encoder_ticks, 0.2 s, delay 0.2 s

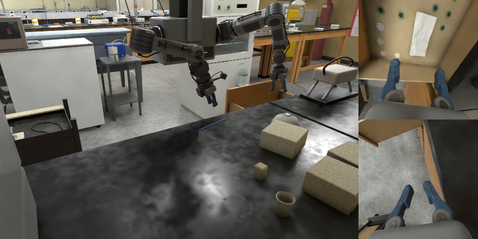R joints 99 28 72 119 49 -1 90, 310 -23 951, -1 42 -91, 100 0 -1, 20. L joints 118 23 -59 114 -48 0 -131, 236 482 905, 17 1 -99, 98 4 17, 72. Torso joints 610. Base. Camera 1147 -632 1362, -80 42 -44, 47 88 0
3175,2368,2867,3400,2610,2037,3069,20,3387,2312,1381,3344,1498,2043,561,72,610,0,0,2048

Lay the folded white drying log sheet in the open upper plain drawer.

done
